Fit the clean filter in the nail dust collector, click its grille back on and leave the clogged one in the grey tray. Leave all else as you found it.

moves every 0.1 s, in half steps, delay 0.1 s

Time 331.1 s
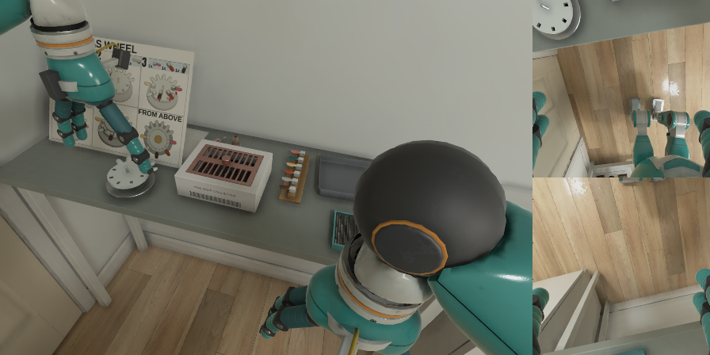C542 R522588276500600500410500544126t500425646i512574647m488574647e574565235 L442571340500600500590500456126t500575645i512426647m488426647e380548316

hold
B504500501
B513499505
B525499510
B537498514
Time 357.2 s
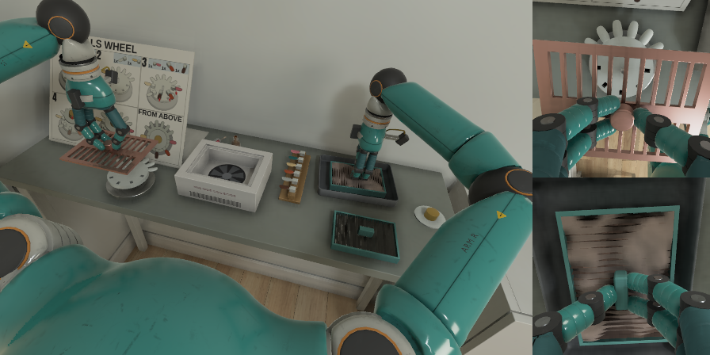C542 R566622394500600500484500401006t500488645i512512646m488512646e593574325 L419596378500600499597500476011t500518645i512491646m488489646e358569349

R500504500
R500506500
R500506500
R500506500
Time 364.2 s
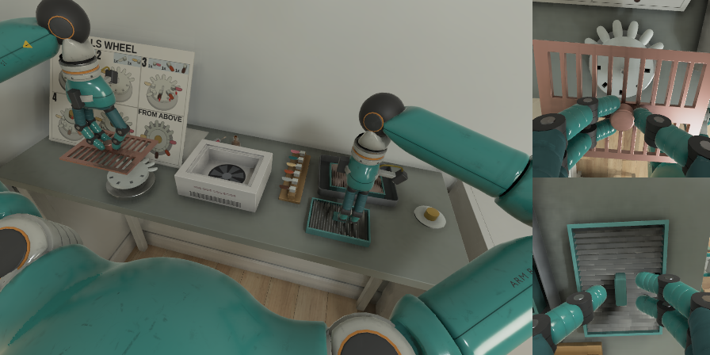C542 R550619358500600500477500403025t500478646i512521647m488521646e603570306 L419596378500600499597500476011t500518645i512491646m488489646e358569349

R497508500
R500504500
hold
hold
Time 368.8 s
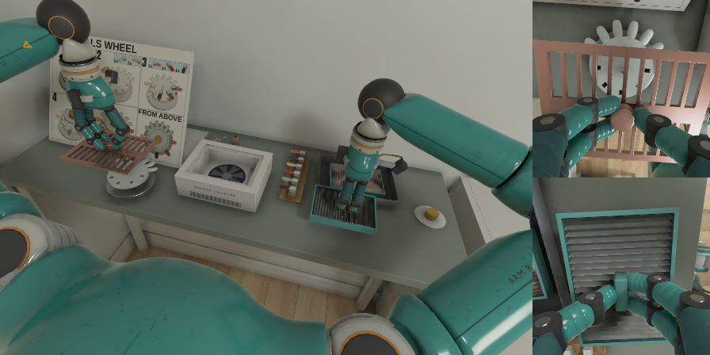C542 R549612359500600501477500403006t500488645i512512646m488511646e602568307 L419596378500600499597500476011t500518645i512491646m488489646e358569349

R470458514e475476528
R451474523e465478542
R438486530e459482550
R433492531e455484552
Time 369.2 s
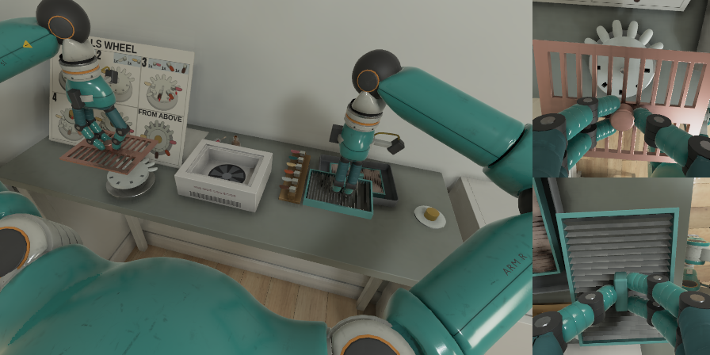C542 R543602361500600500477500403006t500488645i512512646m488511646e597563313 L419596378500600499597500476011t500518645i512491646m488489646e358569349

R432494529500502500500e454486550
R432496529e451488550
R432496532e448488547
R430498533e444490545
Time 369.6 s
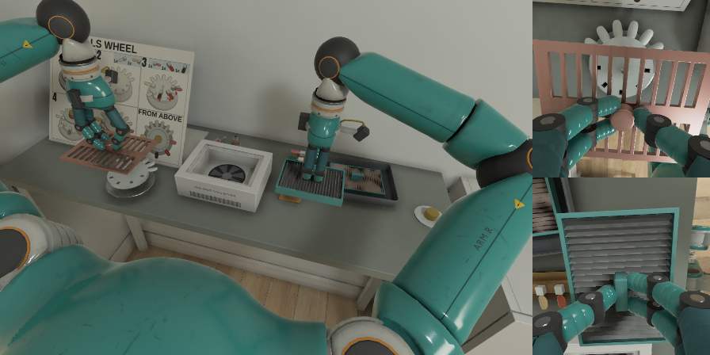C542 R528601368500600500476500403006t500488645i512512646m488511646e586560324 L419596378500600499597500476011t500518645i512491646m488489646e358569349

R431500531e443494544
R431500531e441494540
R431500531e439494537
R431502531e437496535
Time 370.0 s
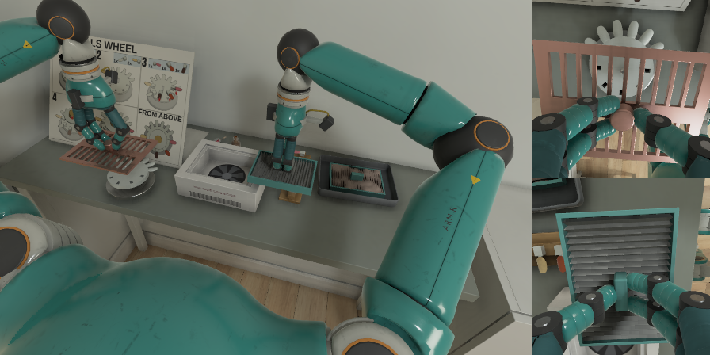C542 R513601375500600500476500403006t500488645i512512646m488511646e574558334 L419596378500600499597500476011t500518645i512491646m488489646e358569349

R435502529e439498531
R438500530e442500525
R441502527e439502525
R445502526e442500520
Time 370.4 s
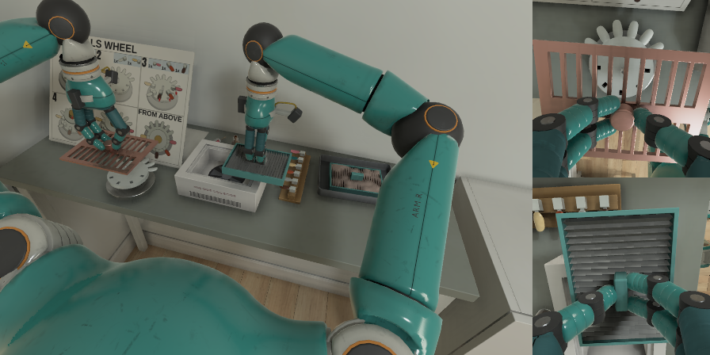C542 R499601381500600500476500403006t500488645i512512646m488511646e560558341 L419596378500600499597500476011t500518645i512491646m488489646e358569349

R449504524e447500516
R452504522
R458504519
R465506515
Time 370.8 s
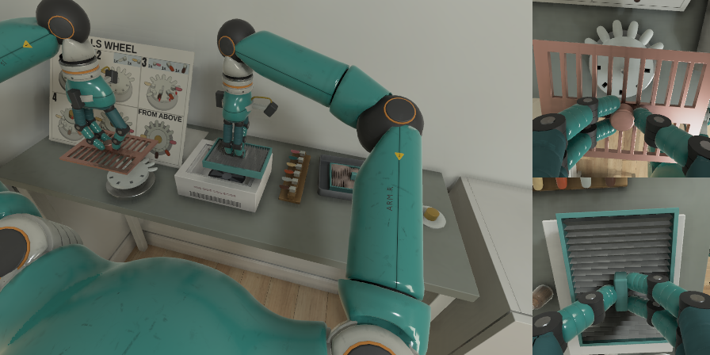C542 R487602386500600500476500403006t500488645i512512646m488511646e548558345 L419596378500600500597500476011t500518645i512491646m488489646e358569349

R475510512
R483514508
R491514505
R496510501
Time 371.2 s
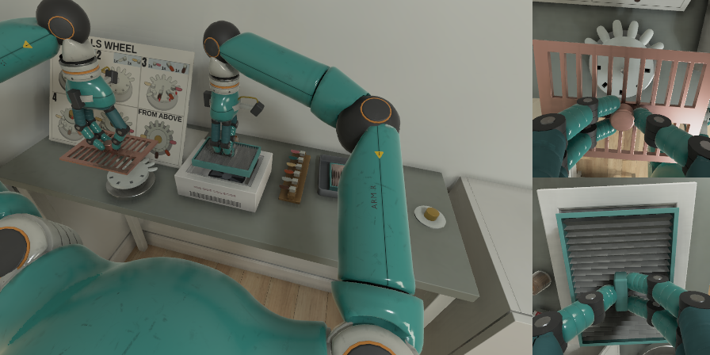C542 R481604389500600500476500403006t500488645i512512646m488511646e541560347 L419596378500600499597500476011t500518645i512491646m488489646e358569349

hold
hold
R500500500
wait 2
R499504501500502500500
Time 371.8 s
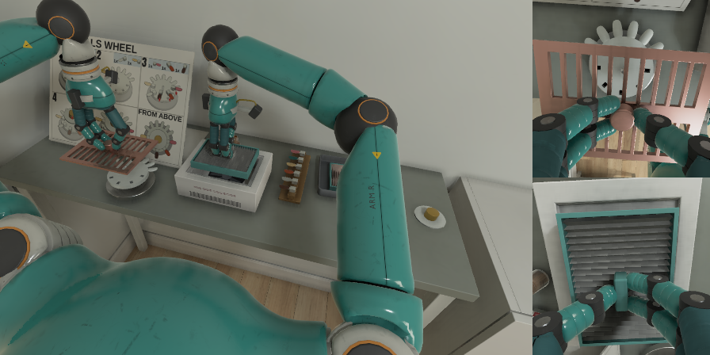C542 R481605389500600500476500403006t500488645i512512646m488511646e541561347 L419596378500600499597500476011t500518645i512491646m488489646e358569349

R497506500
R497510500
R500510500
R501512501
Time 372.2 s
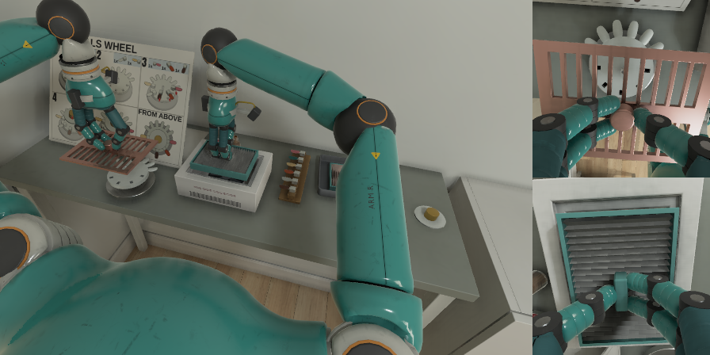C542 R480607389500600500475500403006t500488645i512512646m488511646e541561347 L419596378500600499597500476011t500518645i512491646m488489646e358569349

R501512501
R500512500
R500510500
R500510500
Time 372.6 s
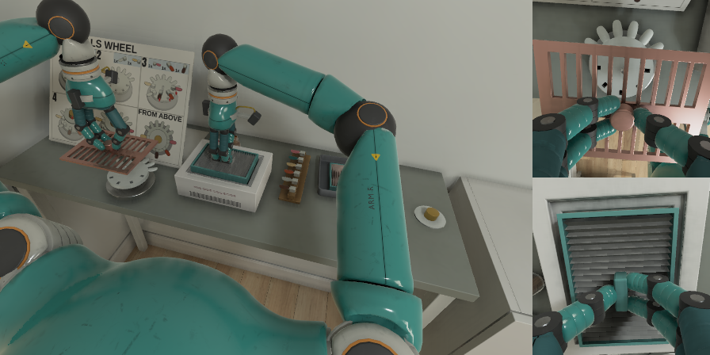C542 R481609389500600500475500403006t500488645i512512646m488511646e542562348 L419596378500600499597500476011t500518645i512491646m488489646e358569349

R500512500
R500500500
hold
hold
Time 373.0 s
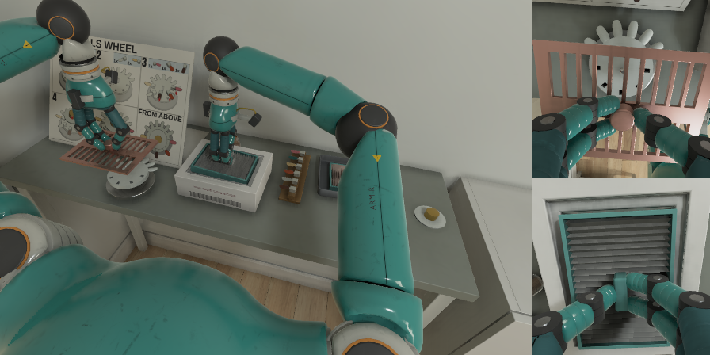C542 R481610389499600500475500403006t500488645i512511646m488511646e542563348 L419596378500600499597500476011t500518645i512491646m488489646e358569349

hold
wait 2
R500500500499500499500
hold
R500498500499500496500
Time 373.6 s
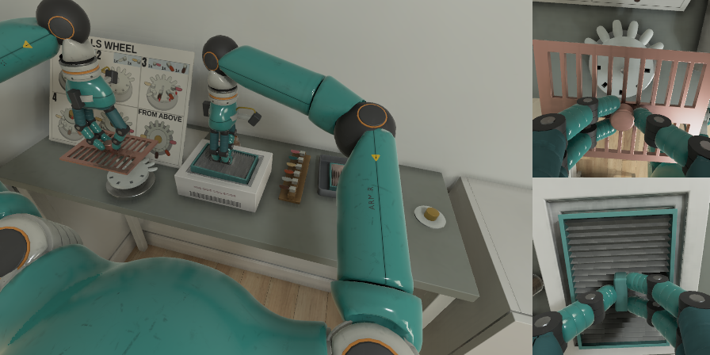C542 R481610389500600500475500403006t500488645i512511646m488511646e542563348 L419596378500600499597500476011t500518645i512491646m488489646e358569349

R500498500499500493500
hold
R501500499499498496500t500520490i500483492
hold
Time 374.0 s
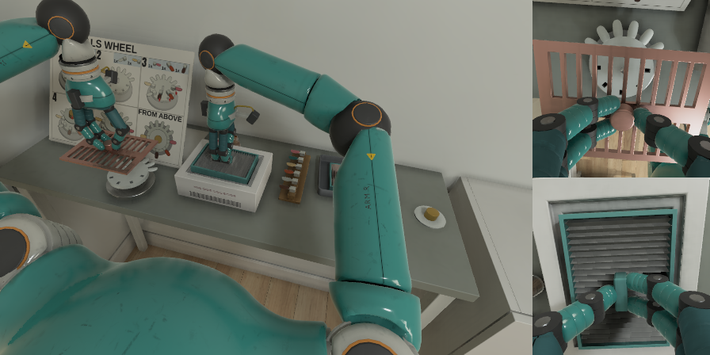C542 R481609389503600499475500403006t500488645i512511646m488511646e540563348 L419596378500600499597500476011t500518645i512491646m488489646e358569349

hold
hold
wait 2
R500504500501500501500
R501506499
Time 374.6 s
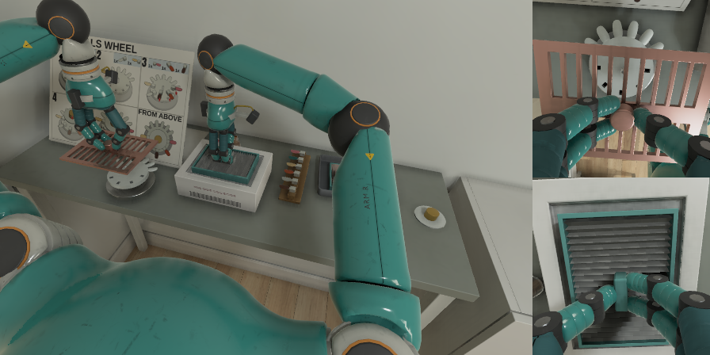C542 R481610389504600499476500403006t500488645i512511646m488511646e539563348 L419596378500600499597500476011t500518645i512491646m488489646e358569349

R503506500
R500508500
R500510500
R501510499
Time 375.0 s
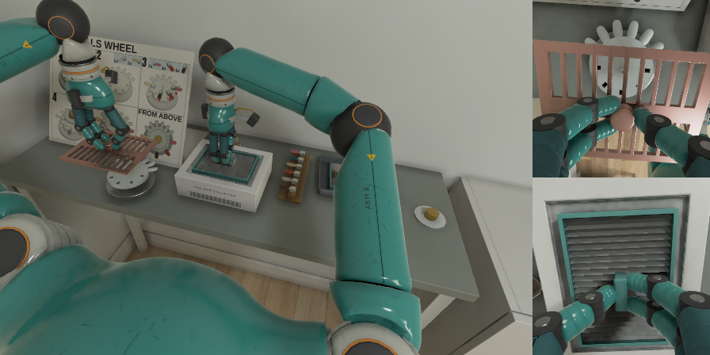C542 R481611389503600499476500403006t500488645i512511646m488511646e540563348 L419596378500600499597500476011t500518645i512491646m488489646e358569349

R501510499
R503512500
R501514501
R500512500
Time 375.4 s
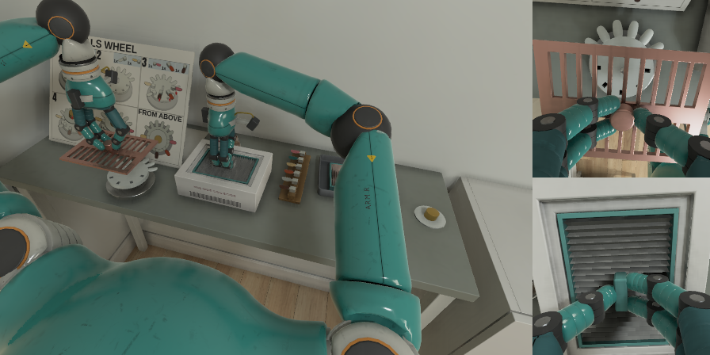C542 R481614389503600499476500403006t500488645i512511646m488511646e541564349 L419596378500600499597500476011t500518645i512491646m488489646e358569349

R501512499
R501512499
R501512501
R501510501
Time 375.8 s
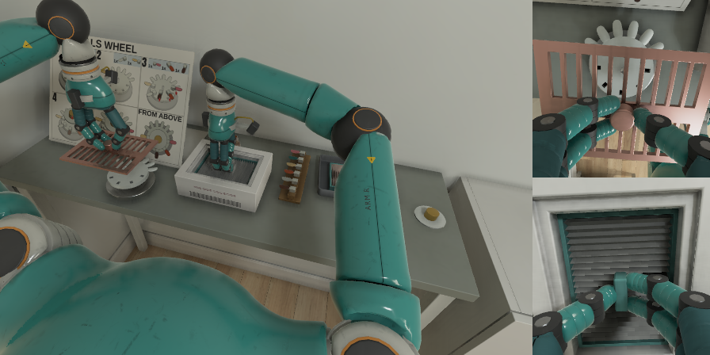C542 R481616389503600499476500403006t500488645i512511646m488511646e541566349 L419596378500600499597500476011t500518645i512491646m488489646e358569349

R501508499
R501506499
R503506500
R501506501
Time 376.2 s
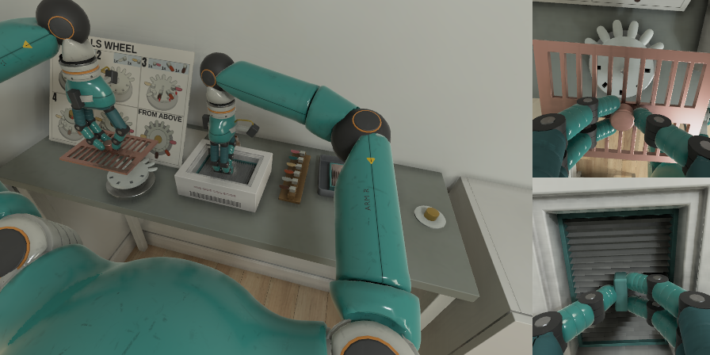C542 R481618389503600499476500403006t500488645i512511646m488511646e542567349 L419596378500600499597500476011t500518645i512491646m488489646e358569349

hold
R500504500
R500500500
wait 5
Rt500510496i500491497m500492497
Rt500500499i500499500m500499500
Rt500499500i500501500m500501500
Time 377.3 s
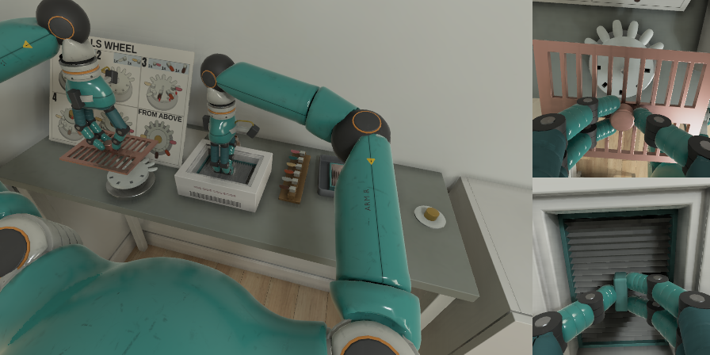C542 R481618389503600499476500403007t500488645i512512647m488511646e542567350 L419596378500600499597500476011t500518645i512491646m488489646e358569349

Rt500498500i500503500m500503500
Rt500497500i500504500m500504500 Lt500481492m500520489
Rt500494500i500507500m500507500
Rt500493500m500507500
Rt500493500m500506500
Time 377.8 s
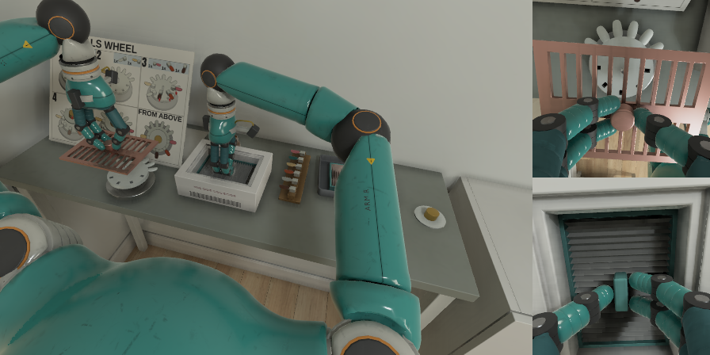C542 R481618389503600499476500403015t500483645i512516647m488516646e542567350 L419596378500600499597500476011t500518645i512491646m488490646e358569349

Rt500495500
Rt500499500m500501501
Rt500501500
Rt500504499i500497499m500498500
Rt500508498i500494498m500495499
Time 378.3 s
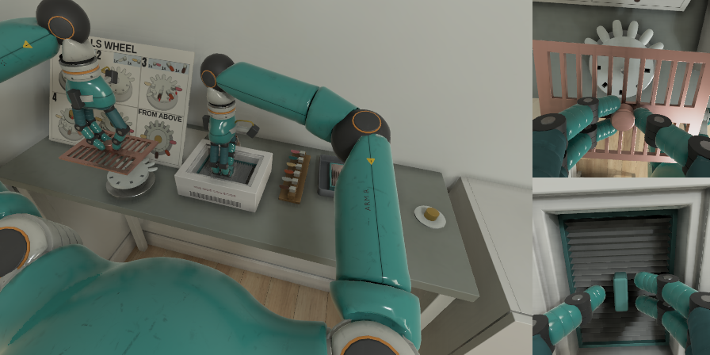C542 R481618389503600499476500403025t500477645i512520647m488520646e542567349 L419596378500600499597500476011t500518645i512491646m488490646e358569349

Rt500501500i500501500m500500501
Rt500498501m500501500
R501496499m500503501
R501492499
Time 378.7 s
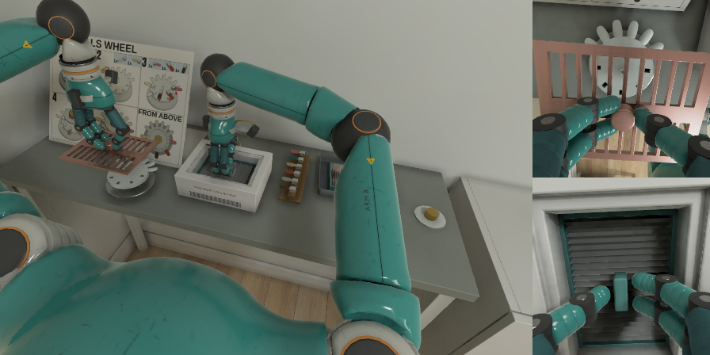C542 R481618389503600499476500403020t500481645i512519646m488518646e542567350 L419596378500600499597500476011t500518645i512491646m488490646e358569349

R500480500
R501466501
R503454500
R504444499
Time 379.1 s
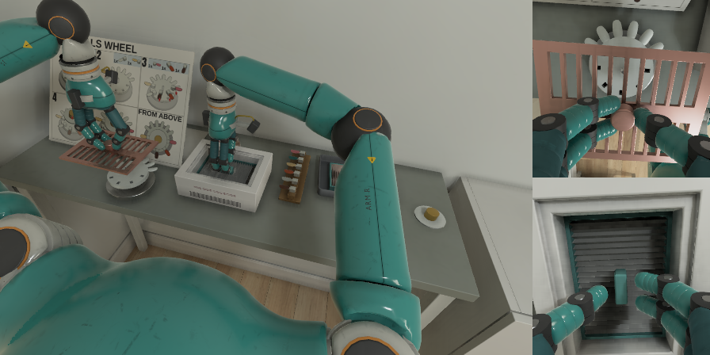C542 R481614389503600499476500403024t500479645i512520646m488520647e541565349 L419596378500600499597500476011t500518645i512491646m488490646e358569349

R517442492500500503500
R542450484e539474484
R566462475e563476478 L503500500
R581472467e579484474 L508500500
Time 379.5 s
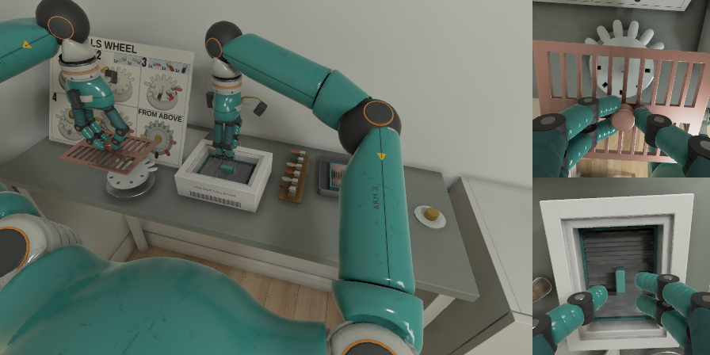C542 R486602387502600499476500403024t500479645i512520646m488520647e545560346 L419596378500600499597500476011t500518645i512491646m488490646e358569349

R590480465e588492469 L515500502
R595488462e592496462 L524500505
R597494461 L532500506
R598496460 L539498508
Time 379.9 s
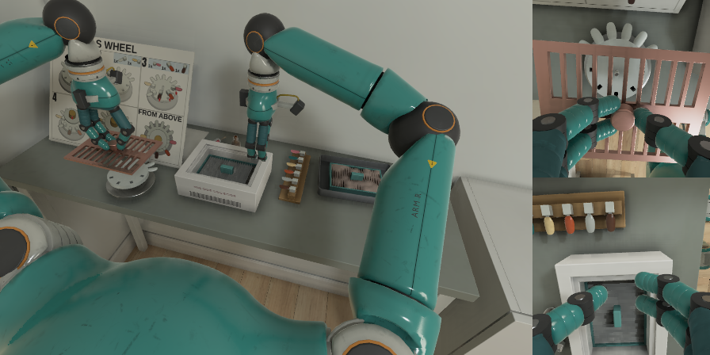C542 R504598380502600500476500403024t500479645i512520646m488520647e563558340 L422596379500600499597500476011t500518645i512491646m488490646e360568351

R598498460499500501500t500491500i500508500m500508500 L548498508
R597500461t500483500i500517500m500517500e582512442 L553498508m500519491
R595502462t500477500i500524500m500523499e574510438 L558500510
R594502464500500500500t500474500i500526500m500526499e567510437 L563500510
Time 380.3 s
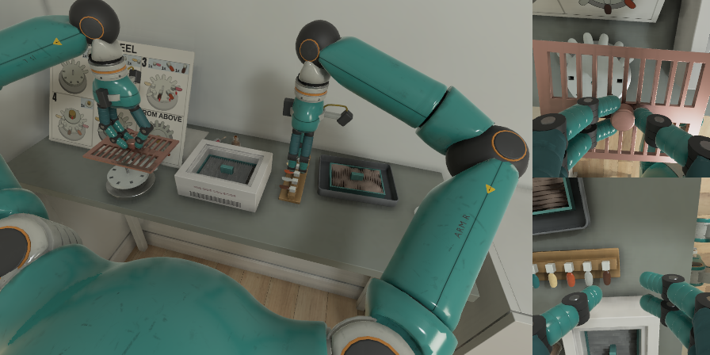C542 R525597372501600500476500403039t500471645i512527647m488528647e582560329 L432596380500600499597500476011t500518645i512491646m488490646e367565358

R588500466t500472500i500527500m500527500 L567500512
R581500467t500473500i500527500m500527500 L569498513
R575500470t500482500m500519500 L572500513
R568500474t500489500i500511500 L573500512e562482530
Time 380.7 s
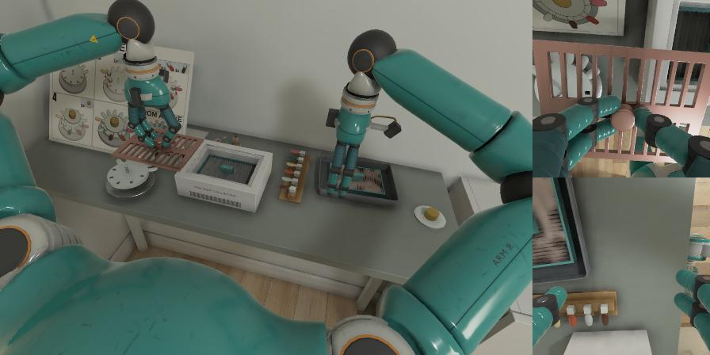C542 R545597364501600500476500403107t500437646i512561648m488561648e595563315 L446596383499600499597500476011t500518645i512491646m488490646e378561366

R558500477i500506499m500506499 L574502514e565482527
R548500481499502501500t500496499 L573502515e563486524
R536500486 L569504513
R524498491500500500500t500499500 L567506512501500499500
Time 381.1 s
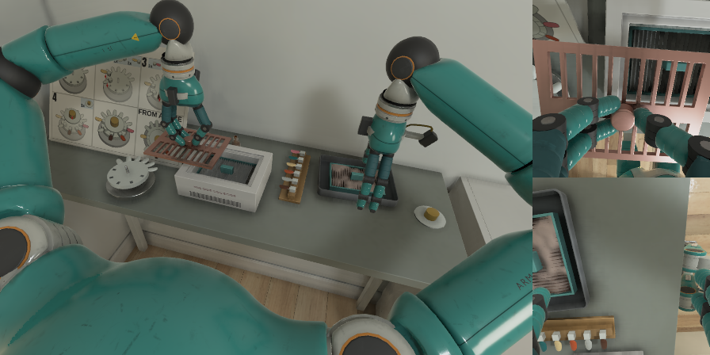C542 R557597359500600500475500403126t500426646i512573647m488573647e602566306 L462596386499600499597500476011t500518645i512491646m488490646e392558372

R514498495m500501500 L565510512
R506500497 L559514511
L548520508
L532530506
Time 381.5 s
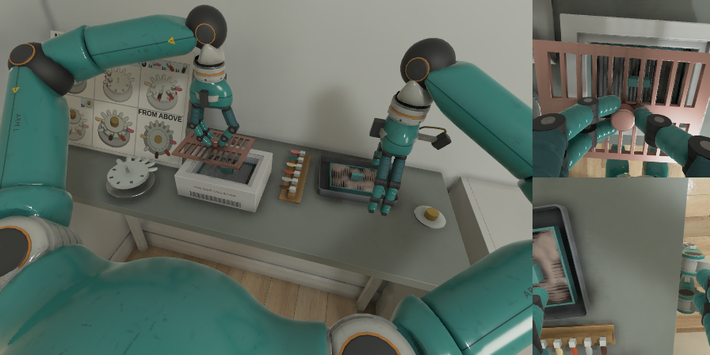C542 R561597358500600500475500403126t500424646i512574646m488574646e603567303 L476598389500600500597500476011t500518645i512491646m488490646e405558376

L515534502
L506532500
L500526500
L500518500e494502500
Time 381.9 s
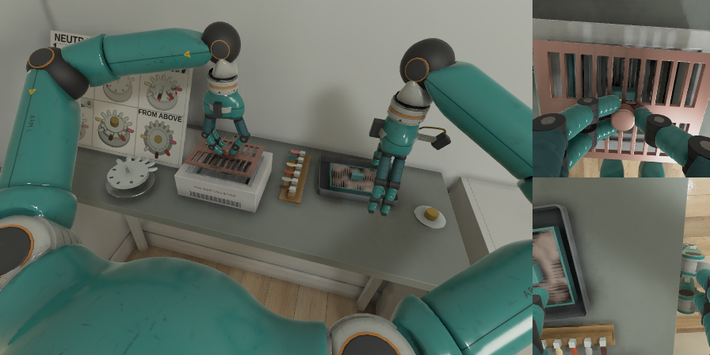C542 R561597358500600500475500403126t500425646i512574646m488574646e603567303 L481605389500600500597500476011t500518645i512491646m488490646e408560378

L500510500
hold
hold
hold
L500500500
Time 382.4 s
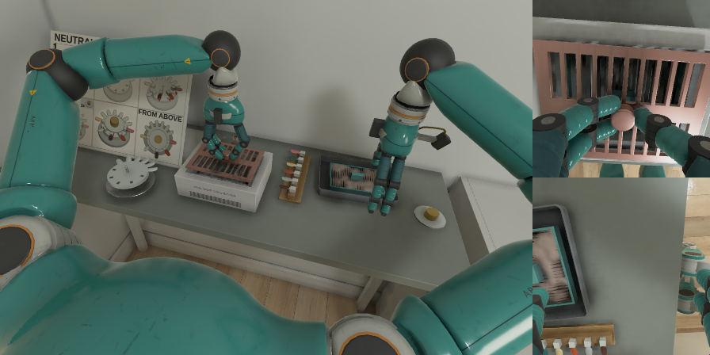C542 R561597358500600500475500403126t500425646i512574646m488574646e603567303 L481608389500600500597500476011t500518645i512491646m488490646e408561378

L500502500
L500504500
L499506501500498500500
L499508501
L500506500
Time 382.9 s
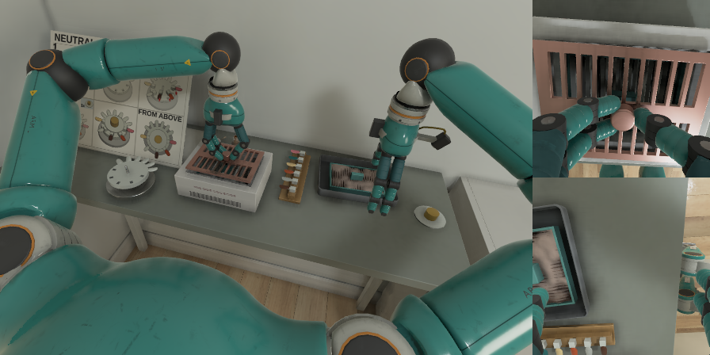C542 R561597358500600500475500403126t500425646i512574646m488574646e603567303 L481609389500600500597500476011t500518645i512491646m488490646e408561379

L500504500
hold
L500502500
hold
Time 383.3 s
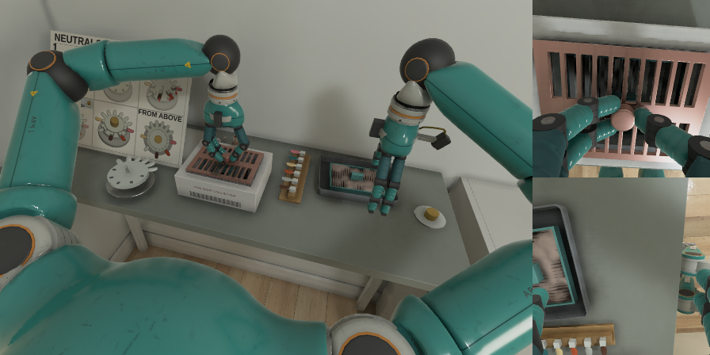C542 R561597358500600500475500403126t500425646i512574646m488574646e603567303 L481610389500600500597500477011t500518645i512491646m488490646e407562379

hold
Lt500480491
hold
L499500501
L499502501
L499504499
L499504499
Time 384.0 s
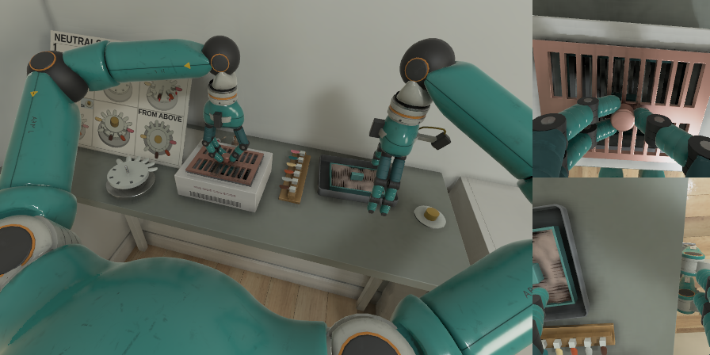C542 R561597358500600500475500403126t500425646i512574646m488574646e603567303 L480610390500600500597500477011t500518645i512491646m488490646e407562379

L500504500
L501504501
L500506500
hold
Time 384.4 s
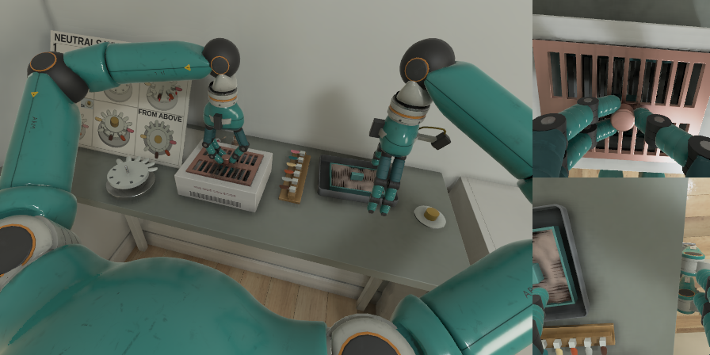C542 R561597358500600500475500403126t500425646i512574646m488574646e603567303 L480611390500600500597500477011t500518645i512491646m488490646e407562379

L500504500
L500504500
L500504500
L500504500
L500504500
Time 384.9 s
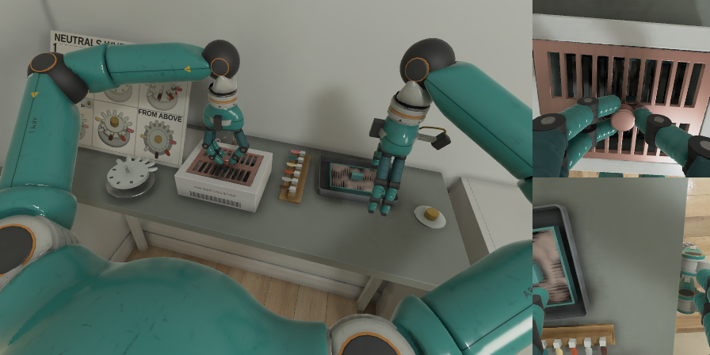C542 R561597358500600500475500403126t500425646i512574646m488574646e603567303 L480612389500600500597500477011t500518645i512491646m488490646e407563379

hold
L500506500
hold
L500500500
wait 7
L500502500
L500504500
hold
L500506500
hold
L500508500
hold
hold
L500510500
hold
hold
hold
hold
hold
Lt500480491m500518492
L500508500
hold
L499506501
hold
L500504500
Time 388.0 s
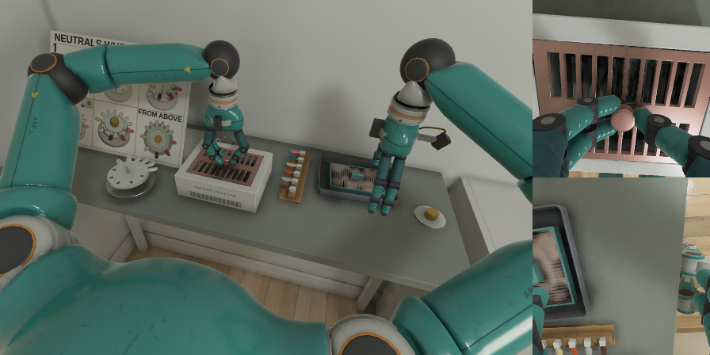C542 R561597358500600500475500403126t500425646i512574646m488574646e603567303 L480612389500600500597500477011t500518645i512491646m488490646e407563379

L500502500
hold
L500500500
L500498500
hold
hold
L500498500
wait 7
Lt500485494i500510495m500513494
Lt500496499i500503499m500504499
Lt500501500i500499500m500499500
Lt500502500i500498500m500498500
Lt500503500i500497500m500497500
Lt500504500i500495500m500495500
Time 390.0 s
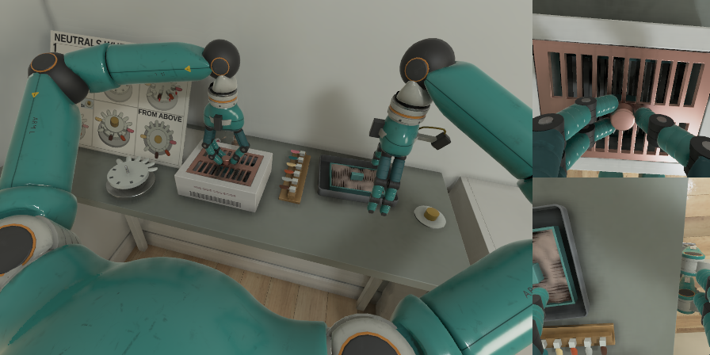C542 R561597358500600500475500403126t500425646i512574646m488574646e603567303 L480612389500600500597500477016t500521645i512489646m488487647e407563379

Lt500508500i500485500m500487500
Lt500505500i500487500m500489500
Lt500501500i500492500m500493500
Lt500499500
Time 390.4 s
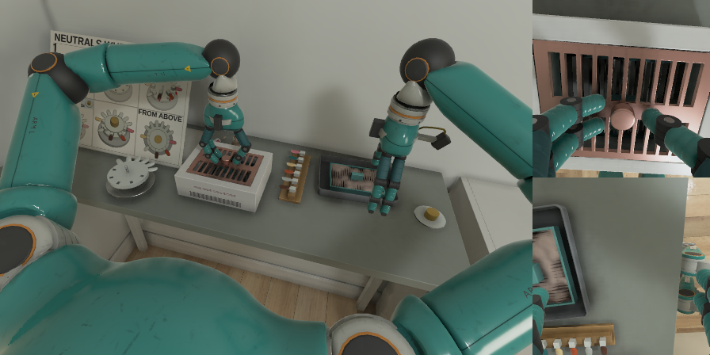C542 R561597358500600500475500403126t500425646i512574646m488574646e603567303 L481611389500600500597500477034t500527646i512476646m488476647e407563379

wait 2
L500498500t500505500i500495500m500495500
L500496500t500513500i500486500m500487500
R500498497 L500492500t500521500i500479500m500479500
R499498496 L500490500t500525500i500475500m500475500
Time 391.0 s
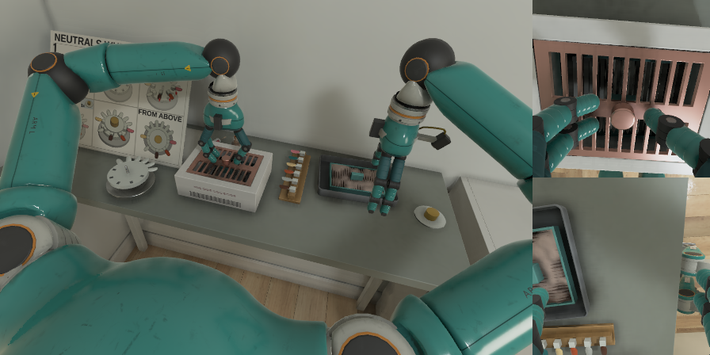C542 R561597358500600500475500403126t500425646i512574646m488574646e603567303 L480611389500600500597500477044t500531646i512470647m488470647e407562379

R497498494 L500486500t500527500i500473500m500474500
R497498494 L500484500t500526499i500477500m500473499
R499496493 L500482500t500520499i500483500m500480499
R499496493 L500478500t500510500i500490500m500488499
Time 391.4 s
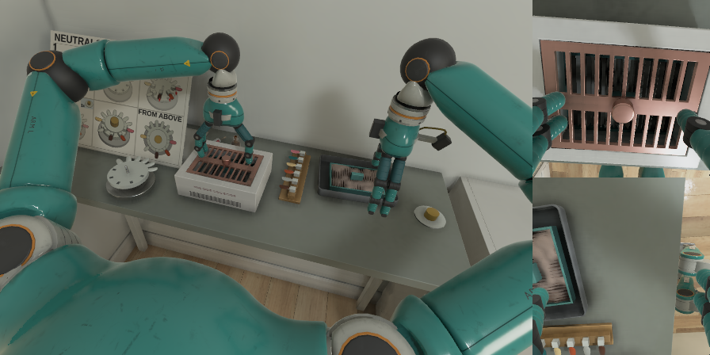C542 R561597356500600500475500403126t500425646i512574646m488574646e604566302 L480608389500600500597500477109t500564646i512439647m488438647e407561379

R498496491 L499476499t500504500i500493499
R496496490 L499474499t500502500
R496496490 L500472500t500501500
R496496490 L499470499i500499500
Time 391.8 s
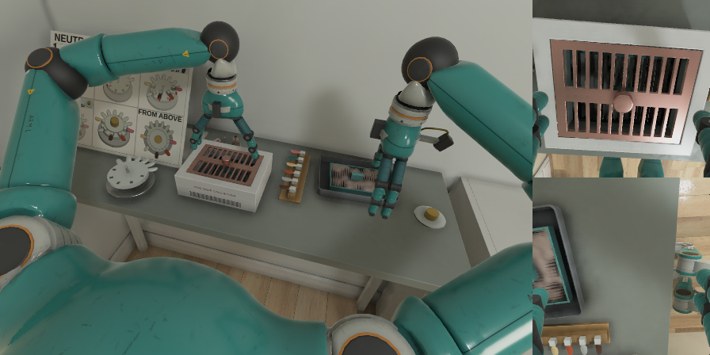C542 R560596355500600500475500403126t500425646i512574646m488574646e604566301 L480603389500600500597500477126t500575646i512427647m488426646e408560378

R498494489 L494470497
R498494489 L490472495
R496494487 L485472495
R496494487 L481474493
